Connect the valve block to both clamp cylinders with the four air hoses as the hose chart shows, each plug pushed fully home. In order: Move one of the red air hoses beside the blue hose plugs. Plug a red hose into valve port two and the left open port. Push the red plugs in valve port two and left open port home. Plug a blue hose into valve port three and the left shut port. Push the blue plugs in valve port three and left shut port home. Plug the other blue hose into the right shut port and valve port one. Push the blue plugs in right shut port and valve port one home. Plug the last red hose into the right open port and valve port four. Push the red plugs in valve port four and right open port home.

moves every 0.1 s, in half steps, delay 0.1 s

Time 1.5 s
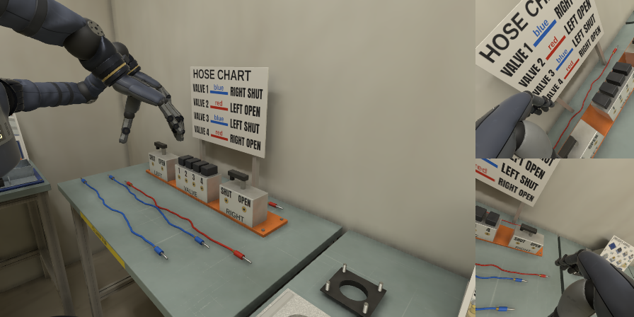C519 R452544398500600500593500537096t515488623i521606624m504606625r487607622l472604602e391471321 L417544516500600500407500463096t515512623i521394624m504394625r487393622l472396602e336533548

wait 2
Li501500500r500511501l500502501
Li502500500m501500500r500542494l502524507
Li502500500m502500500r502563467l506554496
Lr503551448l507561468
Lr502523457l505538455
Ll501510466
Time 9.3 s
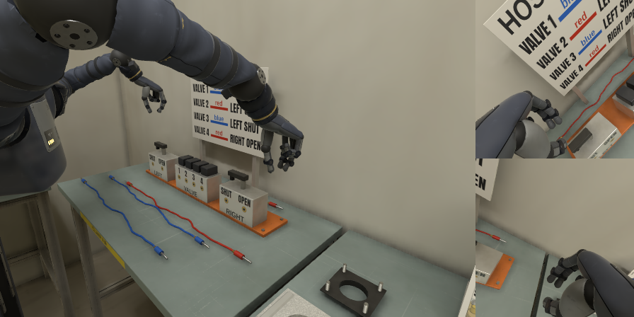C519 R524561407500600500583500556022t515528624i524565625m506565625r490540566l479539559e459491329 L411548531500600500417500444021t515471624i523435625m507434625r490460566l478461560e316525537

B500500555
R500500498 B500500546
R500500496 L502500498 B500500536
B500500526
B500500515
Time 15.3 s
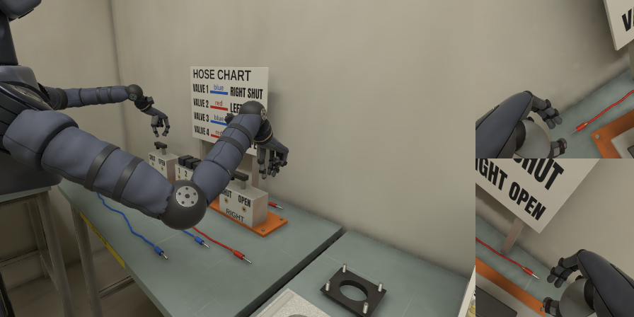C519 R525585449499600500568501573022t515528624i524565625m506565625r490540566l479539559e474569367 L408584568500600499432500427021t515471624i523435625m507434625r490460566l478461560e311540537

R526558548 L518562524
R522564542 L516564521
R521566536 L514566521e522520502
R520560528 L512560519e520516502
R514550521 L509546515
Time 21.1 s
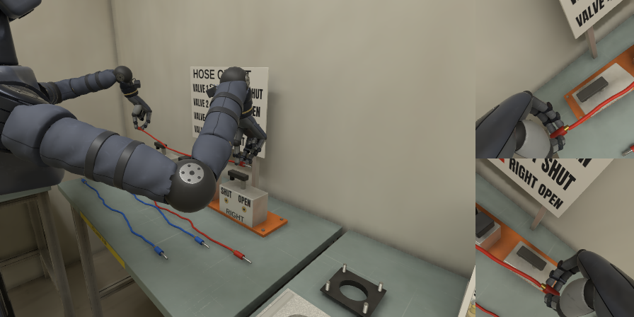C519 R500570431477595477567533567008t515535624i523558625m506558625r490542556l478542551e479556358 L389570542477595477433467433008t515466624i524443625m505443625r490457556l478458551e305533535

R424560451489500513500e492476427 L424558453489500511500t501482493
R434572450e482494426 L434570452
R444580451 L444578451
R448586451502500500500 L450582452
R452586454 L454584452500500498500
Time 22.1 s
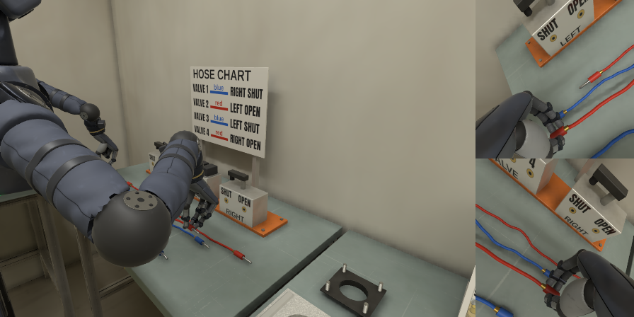C519 R469606407472592472565540565008t515535624i523558625m506558625r490542556l478542551e467556323 L358606518472592472435460435008t514466623i524443625m505443625r490457556l478458551e282519520

R483538483509502493500 L483538485509500493500
R487536487513502489500 L487536487513500487500
R491532489515500485500 L491532491515500483500
R493524493513500487500 L492524495513500487500
R496516498511500491500 L496518498509500491500
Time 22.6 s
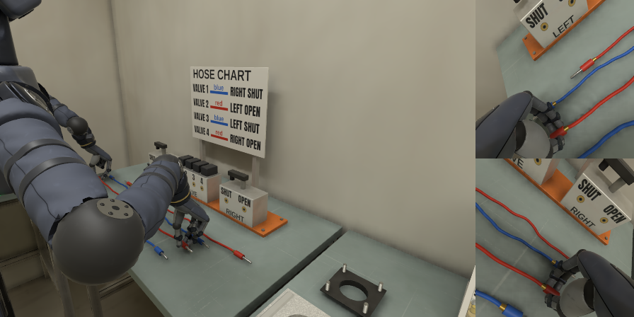C519 R465617403481596481568527568008t514535624i523558625m506558625r490543556l478542551e461554315 L354617514481596481432473432008t514466623i524443625m505443625r490457556l478458551e281518519

R498508498506500495500 L500510500505500494500
hold
hold
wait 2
Rt501516494i499492497m500492496 Lt501486496i498507498m500507497
R500500500t500506498i500497499m500497499 Lt500495499i499502499m500503499
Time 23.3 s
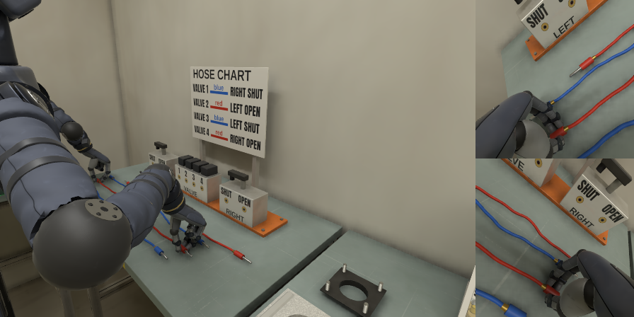C519 R465619403485598486569521569008t514535624i523558625m506558625r490543556l478542551e459553312 L354619514485598486431479431008t514466623i524443625m505443625r490457556l478458551e281518519

R500498500t500499500i500501500m500501500 L500500502t500501500i500499500m500499500
Rt500498500i500503500m500502500 L500498502t500502500i501498500m500498500
R500496502500500502500t500497500i500504500m500503500 L502496502t500503500i501496500m500496500
R502492504498500504500t500496500i500504500m500504500 L504492502498500504500t500503500i500496500m500496500
R507484507491500507500t501496500i500504500m500505500r500498504l501498503 L506484505491500509500i500496500m500495500r500501502l500501501
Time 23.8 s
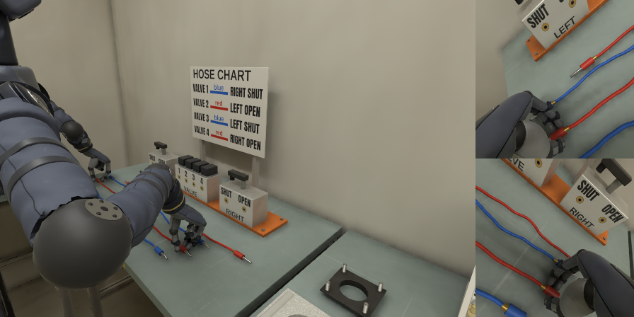C519 R464618403484598486569521569015t514531625i523562625m506561626r490543556l478542551e460553313 L354619515485598485431479431015t513470624i524440625m506440625r490457556l478458551e281518519

R511476509487500513500r500499504l500499503 L509474509487500515500t501501500i500496500m500496500r500502504l500501504
R515464515482500519500r500498507l500499504 L513462515482500519500r501504505l501502506
R518454520480498518500l500499502 L521456516480502518500m501499500r500502506l501500504
R525454534498492502500r500500504l501498504 L539466511492508501500r500500504l500500502
R536460549518488481500r500500502 L559478509506514480500i500499501r500499503l500500502
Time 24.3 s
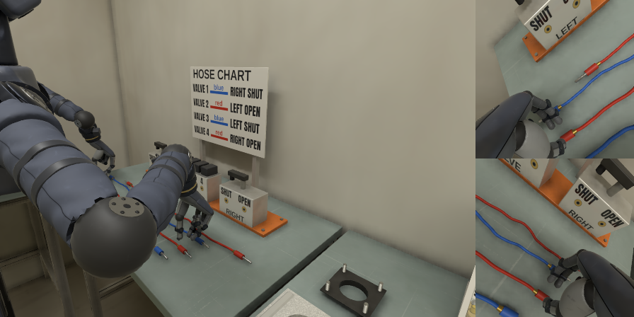C519 R467610405473593474565538566022t515528624i523565625m506565626r490540563l478540555e465556321 L357610517472592474434462435021t514471624i524435625m506435625r490460561l478460556e283519520

R547456564533482467500r500500502l501499504 L578480509513522465500r500500502
R553446579544476460500l500500502 L592476508516528455500r500500502
R551438585546472456500r500500501 L598470506518530451500r500500502l500500501
R547432584544470454500 L600466501516532451500
R537428579542468455500 L593460492516536453500l501500501
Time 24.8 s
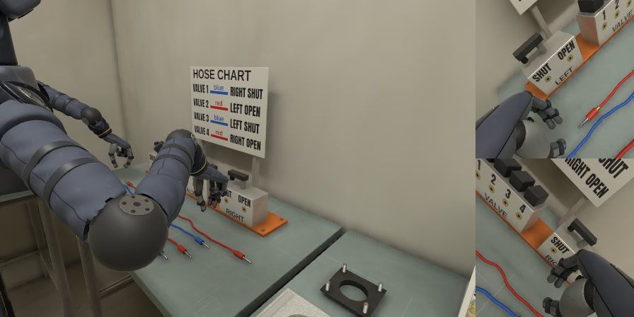C519 R481597425504600501556497583022t515528624i523565625m506565626r490540566l478539559e467557324 L380604520498599488414492449022t514471624i524434626m507435625r490460565l478460558e286523523

R526428572538466455500 L586458485516536457500
R515432563534464457500 L574458478516536459500l501501501
R505436557530464460500 L565458473513536463500
R498442548525466462500 L555462469513536467500
R492448542523466464500 L549464466513534469500
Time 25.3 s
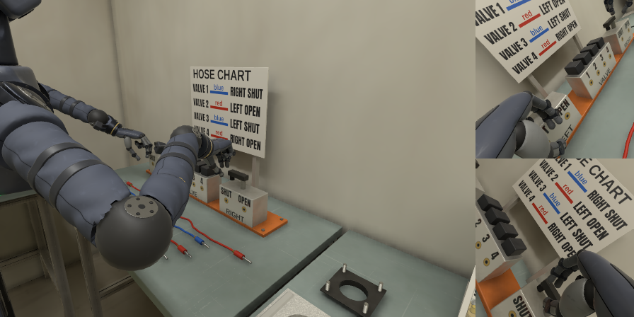C519 R489577446535585539517453587022t515528624i523565625m506565626r490540566l478539559e467558326 L403593516534594496407533482022t514471624i524434626m507435625r490460566l479461559e290528527

R487456537519466466500 L541466465512534473500
R483462533517468467500 L535470463512534475500
R480468526515468469500 L529474462510534477500
R476476522511468471500 L523476462510532479500
R476484518508472475500e512476503 L517480467510528483500e521500512
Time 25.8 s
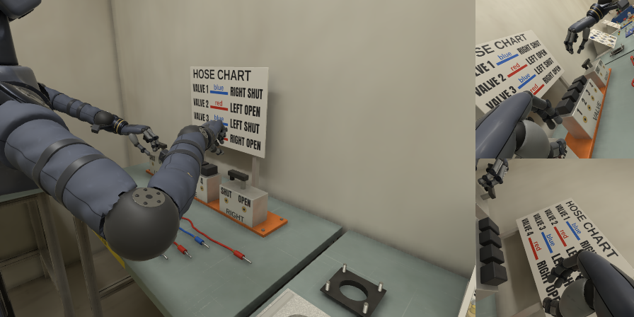C519 R484564457543561566470441575022t515528624i523565625m506565626r490540566l478539559e471553328 L416583505556582491420557520022t514471624i524434626m507435625r490460566l479461559e296534531

R479490512506476480500e518448506 L511486471509526489500
R479494510504476482500e521430508 L511488471509526489500
R481496508502476480500e519424510 L507492466509528487500
R479502508502474476500e519426516 L503494466511530489500
R473504506502470474500e517428517 L503494466511530489500
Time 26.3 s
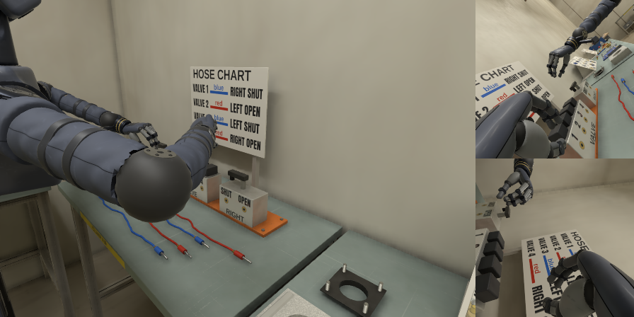C519 R479561461538551577445446563022t515528624i523565625m506565626r490540566l478539559e475541330 L419580497562577484433563541022t514471624i524434626m507435625r490460566l479461559e301533533

R472514502498466472500 L499496462513536487500
R468524499497460468500 L494502455515542487500
R468536493493454465500 L488508455517548489500
R471550485487450465500 L484516456519552490500
R478562474481448462500 L477526462523554492500
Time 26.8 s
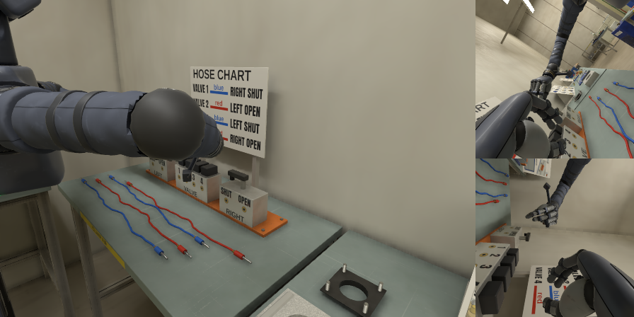C519 R470566461523542588413467538022t515528624i523565625m506565626r490540566l478539559e478523337 L418580485562573471461561569022t514471624i524434626m507435625r490460566l479461559e308534536

R487574463477446462500e509472539 L471534469526556496500
R498580452473446464500e509492535 L466538481528556500500e553486515
R509584443467448465500e509502533 L463542491528556502500e553482513
R522582434463450469500e509512531 L462546503530554505500
R532580427458454470500e508522523 L463548515531552509500
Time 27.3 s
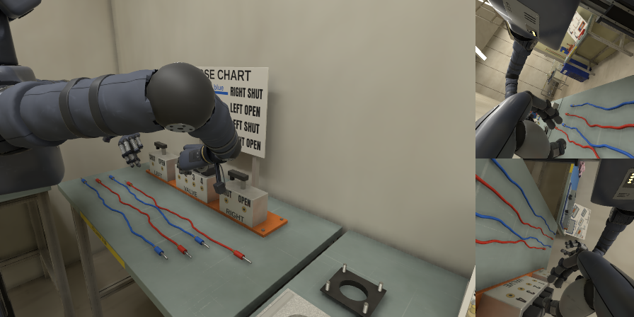C519 R468588447494561579401507487022t515528624i523565625m506565626r490540566l478539559e481518348 L407591478544580460511539591022t514471624i524434626m507435625r490460566l479461559e324531541

R545570420456458472500e506522519 L464544527533548511500
R556560414454462474500e506520521 L465542539533546513500
R562548409450466476500e506508527 L468538549535544517500
R568536408448468477500e506508529 L471534558536542519500
R572522408448472479500e506510529 L475528562534538519500
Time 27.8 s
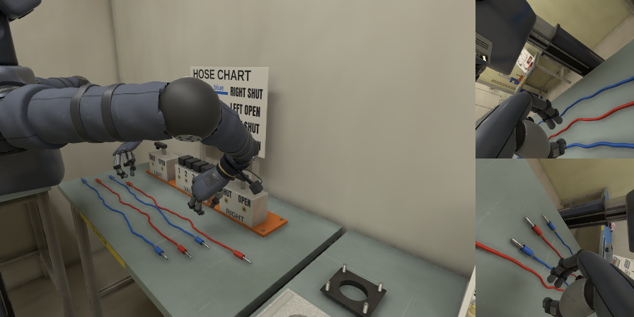C519 R480605425488588547415515450022t515528624i523565625m506565626r490540566l478539559e482522352 L397602487521594471546517587022t514471624i524434626m507435625r490460566l479461559e335527542

R572510412447476481500e505510531 L478522564535534517500
R561504425453480484500 L483516559531528515500
R547502444463484485500 L488510547525520512500
R529500466479492490500 L494506528515512507500e514498499
L497502510
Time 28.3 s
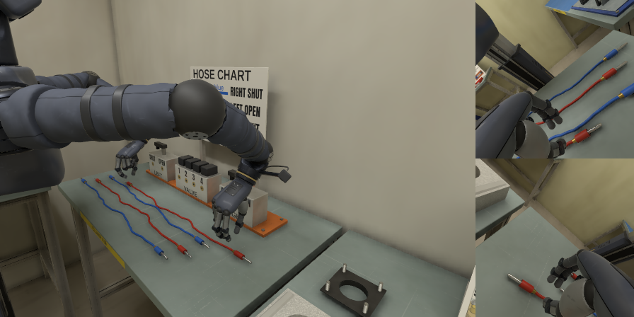C519 R498608401498600503429501429022t515528624i523565625m506565626r490540566l478539559e483523359 L391608504501600497568502573022t514471624i524434626m507435625r490460566l479461559e346523541

R498502500498498500500
R498502502
R500502502500500500500
hold
R500506498 L498506500
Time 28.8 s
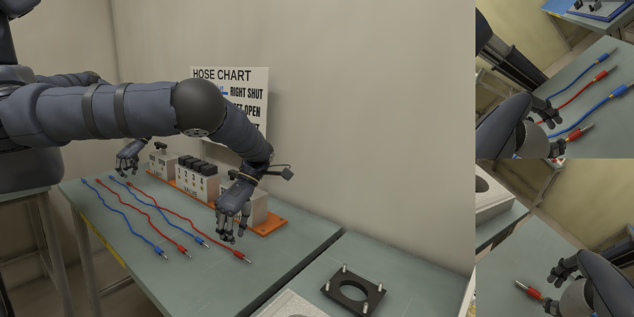C519 R500608399500600499431499428022t515528624i523565625m506565626r490540566l478539559e484522360 L391608505500600499570501572022t514471624i524434626m507435625r490460566l479461559e346523541

R507522493 L494522505502502500500
R511538487502502500500 L489536509e496528502
R511542491 L491540507e490534503
R506536495e502528502 L494536505
R502530498e502526500 L498530504
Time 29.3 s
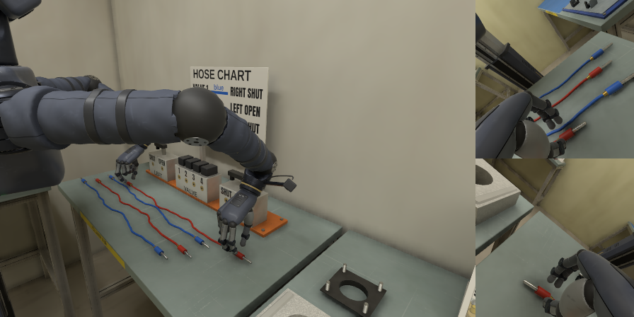C519 R501615397500600500430500429022t515528624i523565625m506565626r490540566l478539559e484526361 L389615506500600500570500571022t514471624i524434626m507435625r490460566l479461559e345528541

R500524498e500522498 L498524500e504508502
Re498514496 L500512500e504506500
R500504500
Lm500498501
Rt500505500i500496500m500495500 Lt501496500i500504500m500503501
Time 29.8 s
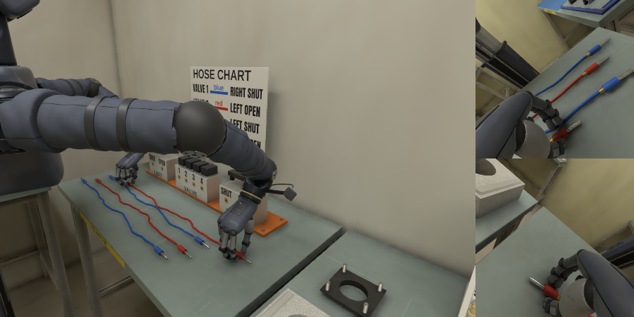C519 R502619397500600501430500429022t515528624i523565625m506565625r490540566l478539559e484531360 L388619507499600500570501571020t514471624i524436625m506436624r490460566l479461559e346530541

hold
Rt500506500i500496500m500495500 Li500504500m500503501
Rt500507499i500496500m500495499 Lt500497500i500498500m500504500
Rt500507499i500496500m500495499 L504512504t500497500i500498500m500499500
Rt500506499i500496500m500495500
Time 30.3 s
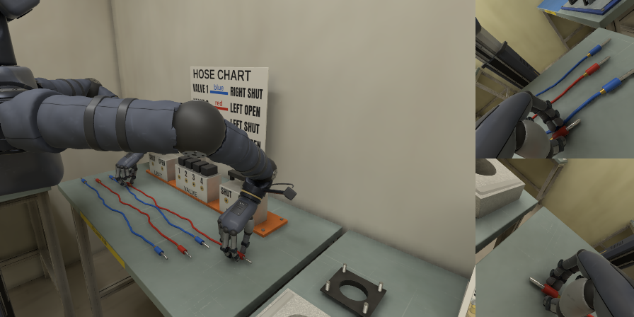C519 R502619397500600501430501429013t515531625i523560625m506559625r490540566l478539559e484531360 L388619506499600499570501571014t515467624i524438625m507439625r490460566l479461559e346530541

Rt500502499i500499500m501500500 Lt500497501
Rt501511497i499497499m500497498r500500499l501500499 Lt500497500m500498501
Rt502519494i499493497m500493496r500500497l501500497 Lt500496500
Rt503523492i498491496m499490495 Lt500495500
Rr500500497l501501497
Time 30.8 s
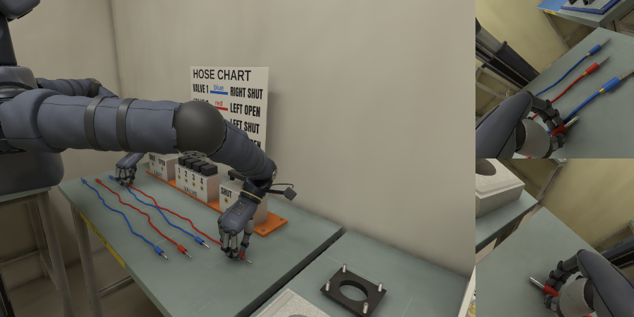C519 R502619397500600501430501429009t515534624i523558625m507558625r490540565l479539558e484531360 L388619506499600500570501571011t515463624i524436625m507438624r490460566l479461559e346530541

Ri498490496m499489495r500500497l501501497 Lt500495498i499502500m499501500
Lt501487495i499507499m499506499r500500497l500500498
Rr500500497l500500498 Lt502480491i498511497m499510497
R500504500 Lt502483493i499510497r500500497l501500497
Rm499490495r500501497l500500498 Lt501489496i499506498m500506498r500500497
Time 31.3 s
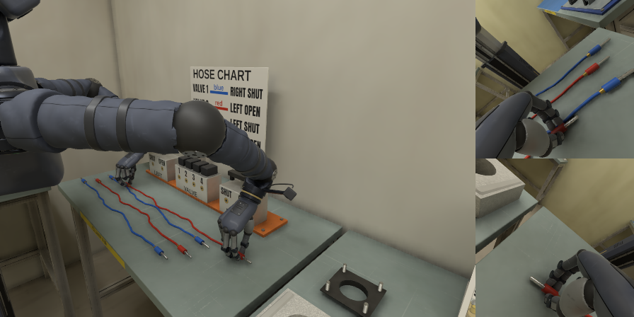C519 R502619397500600501430501429008t515534624i523558625m507557625r490540560l479540554e484531360 L388619506499600500570501571006t515459624i524437625m506438624r490460564l479461558e346530541

Lt501496499i500503500m500503500r500500497l500500498
Lr500499498l500499498
Rr500501498l500501499 Ll500499499
hold
L502510502r500500501l500500501
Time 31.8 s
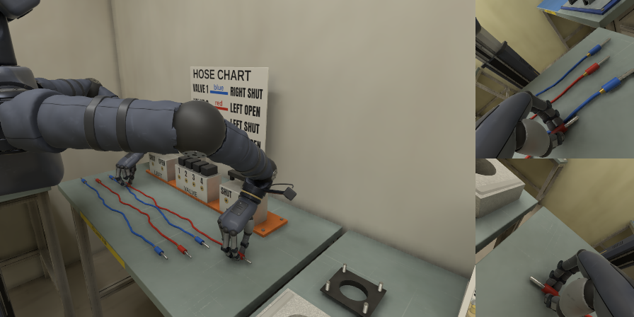C519 R502619397500600501430501429008t515534624i523558625m506557625r490542557l479540552e484531360 L388619506499600500570501571007t515460624i524438625m507439625r490459561l479460555e346530541

Rr499501499l500501499 L502504500t500500499i500501500m500501500r500500502l500500502
L500500498500500500500t500507500i500498500m500498500r499500503l500501503
L500498498t500511500i500497500m500496500r499499503l500501503
Lt500510500r500500502
L502496500t500506500i500498500r500500502l500500502
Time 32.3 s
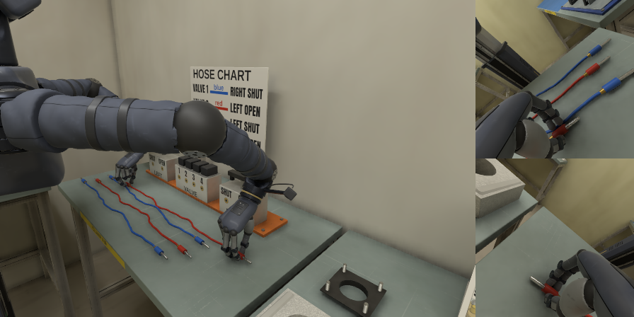C519 R502619397500600501430500429008t515534624i523558625m506557625r489542556l478542551e484531360 L388618506499600500570501571019t515470624i524435625m507435625r490459564l478461558e346530541

L502492500
L500484500r500501501
L502474498r500501501
L507464493
L511462489
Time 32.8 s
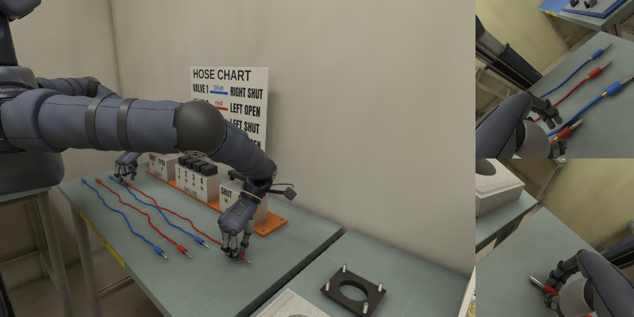C519 R502619397500600501430500429008t515534624i523558625m506557625r489542556l478542551e484531360 L389614506499600500570501571022t515472624i524435625m507435625r490460566l478461560e345528541

L511468491
L507478493
hold
L502498500
hold
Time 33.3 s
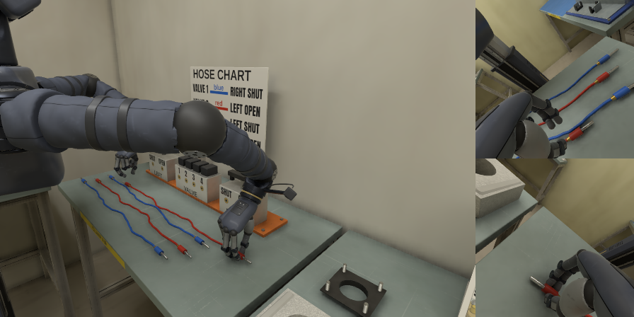C519 R502619397500600501430500429008t515534624i523558625m506557625r489542556l478542551e484531360 L390607504499600500570501571022t515472624i524435625m507435625r490460566l478461560e345526541

hold
L492520503502498500500
L485540507502494500500
L487546509500494500500
L491542507500496498500
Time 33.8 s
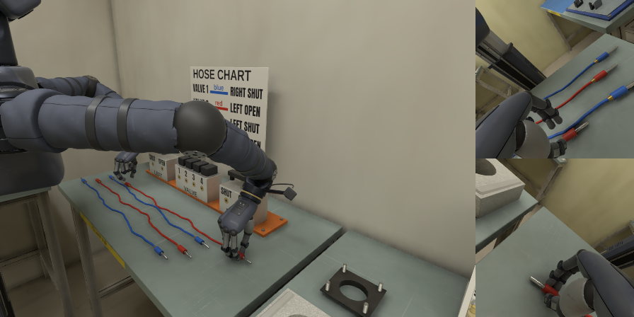C519 R502619397500600501430500429008t515534624i523558625m506557625r489542556l478542551e484531360 L388613505499600500568500573022t515472624i524435625m507435625r490460566l478461560e344527541

Rt501521492i499491497m499489495r500501500 L496534502
L498526500
L500514500
L500506500
Lt500497500i500502500m500502501
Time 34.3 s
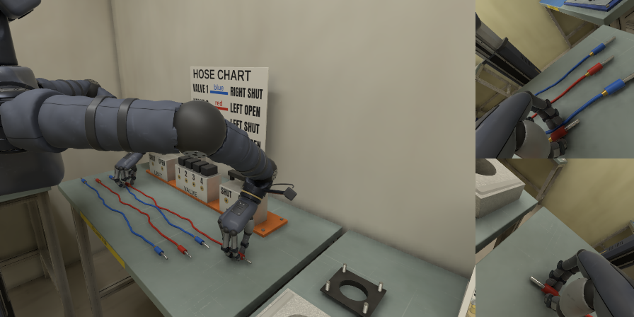C519 R502619397500600501430500429008t515534624i524558625m506557625r490543556l478542551e484531360 L387620506500600501568500574022t515472624i524435625m507435624r490460566l478461560e344531541

Lt500496500i500503500m500503501
Li500503501m500503501
Lt500496500i500503500m500504500
Lt500496500i500504500m500504500
Li500505500m500504500
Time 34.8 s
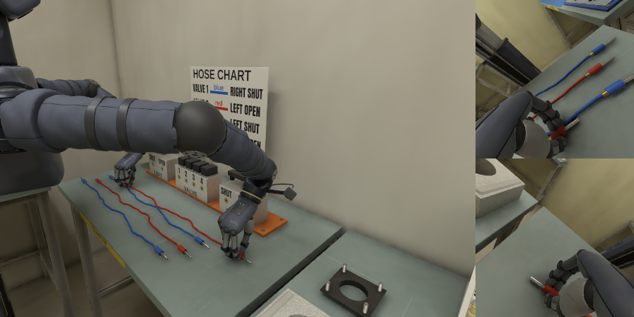C519 R502619397500600501430501429008t515534624i524558625m506557625r490543556l478542551e484531360 L387619505500600500568500574014t515468624i524439625m507439625r490460566l478461560e344531541

Lt500501500m500504500
Li500501500m500505500
Li500499500m500505500
Lm500502500
Lt500492498i499503499m499502499r500500499l501500499
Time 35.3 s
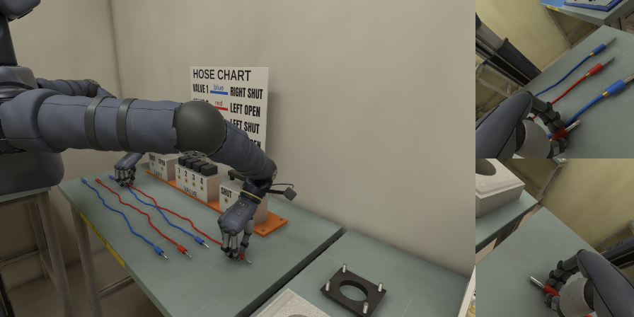C519 R502619397500600501430501429008t515534624i524558625m506557625r490543556l478542551e484531360 L387619505500600500568500574013t515471625i524441625m507443625r490460566l478461560e344531541

Lt501485496i499507498m499505497r500500497l501500497
Lt502478493i498510497m499509496
Lt502478492i498511496r500500497l501500497
Lr500500497l501500497
Lt502480493m499510495
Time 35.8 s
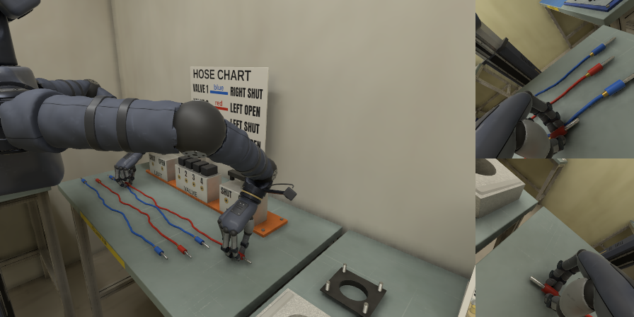C519 R502619397500600501430501429008t515534624i524558625m506557625r490543556l478542551e484531360 L387619506500600500568500574009t515466624i523442625m506442625r490460563l479461556e344531541

Lr500500497l500500498
Lr500499497l500500498
Ll500499498
Lr500499498l500499498
Lr500499498
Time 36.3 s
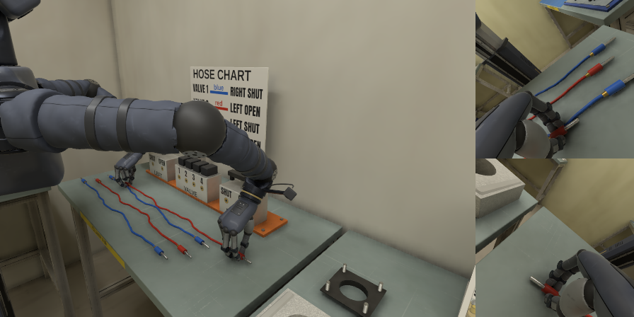C519 R502619397500600501430501429008t515534624i524558625m506557625r490543556l478542551e484531360 L387619506500600500568500574009t515466624i523442625m506442625r490460558l479460553e344531541

R500502500 L502504500l500499499
R498488500500500500500 L502490498r500499499l500499499
R496470502e503492494 L502470496r499499499e496480500
R494444503e497466484 L501444494500502500500r499499499l500499499e498482498
R490424505502496498500 L501424494502506500500r500499499e488466499
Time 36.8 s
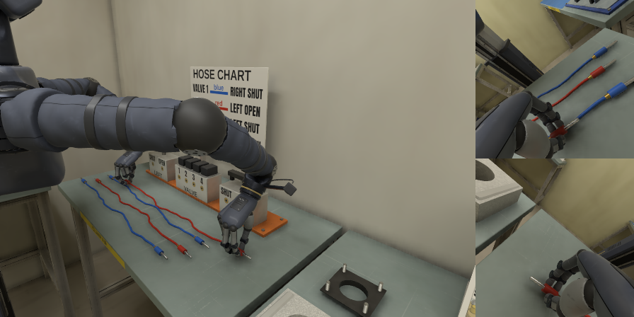C519 R501615397500600500430500429008t515534624i524558625m506557625r490543556l478542551e484530359 L388615505500600501568500573008t515466624i523442625m506442625r490458556l478459551e344529541

R485412513504488498500 L503414494502512498500e494458497
R480412520504482498500 L506412497502518496500r500499500
R473424530504474496500 L510424497504526496500
R465440535506468495500 L508440499504532496500
R461452537506466495500 L508452499505534494500
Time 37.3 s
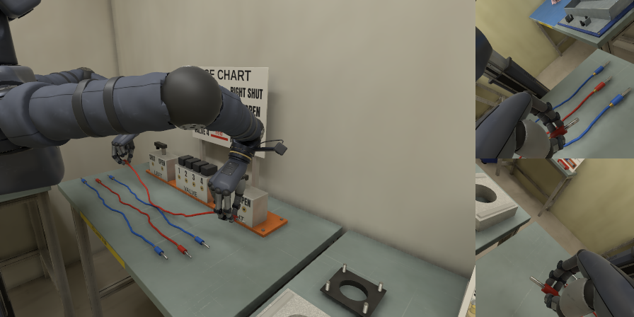C519 R496593403503600505443506418008t515534624i524558625m506557625r490543556l478542551e482518355 L389593504503600503580496560008t515466624i523442625m506442625r490457556l478458551e342519541

R461462537508466497500e495468510 L508462497505536494500
R461468537508466497500 L508468497503536494500
R461472537508466499500 L506472499503534494500
R459474537508466499500 L506474499503534494500
R459476537510466499500 L506478499503536492500
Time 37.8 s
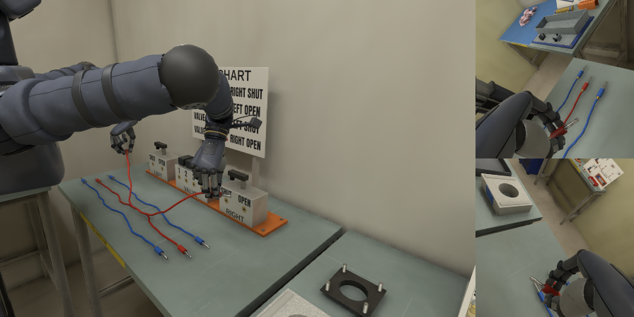C519 R484583414503599515476515404008t514534624i524558625m506557625r490543556l478542551e481510358 L392583503511599504595488528008t515466624i523442625m506442625r490457556l478458551e345513540

R461480539510466499500 L506480499501534492500e502482496
R460482541510466501500 L506482499501534494500
R458484543510466501500 L508484499501534494500
R456488544510466501500 L510488499501534492500
R454492548510466501500t502520493i498490497m499488494 L510492501501536492500
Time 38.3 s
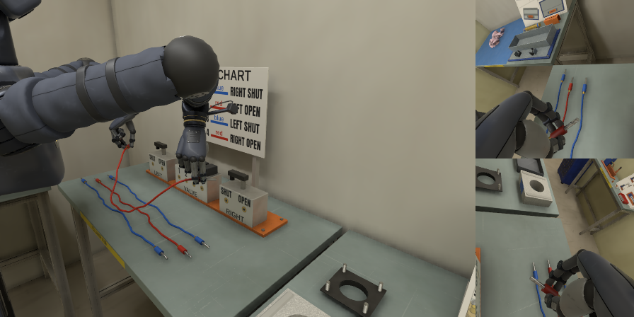C519 R473578425498597523505523403008t514534624i524558625m506557625r490543556l478542551e481507363 L394578503518598500598482498008t515466624i523442625m506442625r490457556l478458551e346510539

R454496550510466503500e496490542 L510496501499536492500
R451502556510466503500 L512502499499534494500
R451506560510466503500 L512506499499534494500
R448514566508466505500 L514514501497534492500
R446520572508466505500 L518522502497534492500
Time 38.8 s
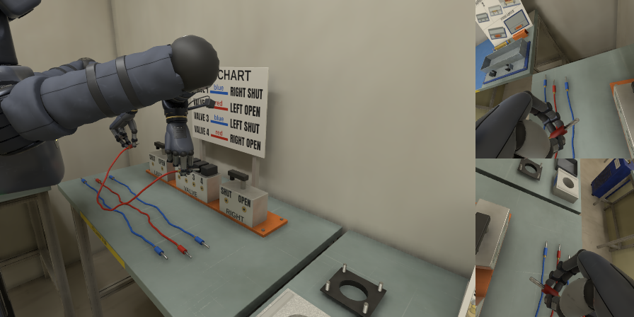C519 R460578440487595529535532412008t514534624i524557625m505557625r490543556l478542551e480506375 L398578503524597492591475466008t515466624i523442625m506442625r490457556l478458551e347510539

R443530575510468505500 L518528502497534494500
R445536576510468505500 L520534502497532494500e510510499
R452540572508472505500 L520540502497528494500
R458542569506474505500e478524570 L520542504496526496500
R467546561506478505500 L519546508496522498500
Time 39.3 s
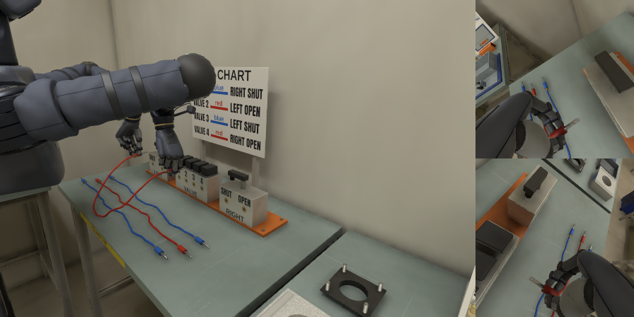C519 R445588461474592530557539428008t514534624i524557625m505557625r490543556l478542551e477512395 L403588503525595481575468442008t515466624i523442625m506442625r490457556l478458551e348514539

R477548552506482503500 L521548510498518496500
R490554543504488502500 L521554512498512496500
R501558534502492502500 L521558514498508498500
R508552523 L517552515
R511540515 L513540513
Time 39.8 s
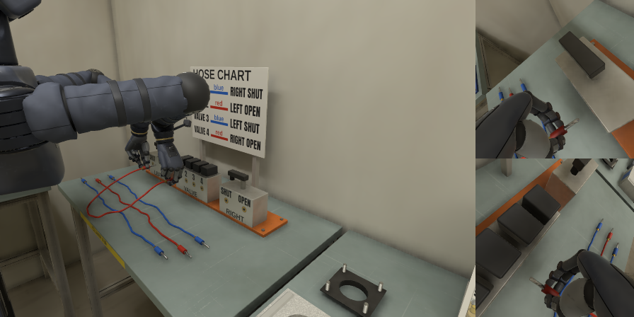C519 R441602473468590528565543437008t514534624i524557625m505557625r490543556l478542551e472521408 L409602506524594476566465434008t515466624i523442625m506442625r490457556l478458551e351521540

R507522507 L507520507
R502508500
hold
hold
L500500500
